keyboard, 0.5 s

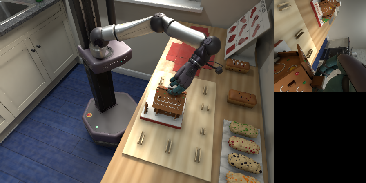R 150 593 547, -54 82 19, -34 -1 -94, 18, tips 15 30 125, 24 63 125, 6 63 125, -10 42 57, -22 41 52. Base. Camera 1612, -1 74 67, 100 1 0

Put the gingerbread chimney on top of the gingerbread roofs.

> d2 r3 z5 thumb 0 -10 1 index 0 7 2 middle 0 6 1 ring 0 0 -1 little 0 1 -1
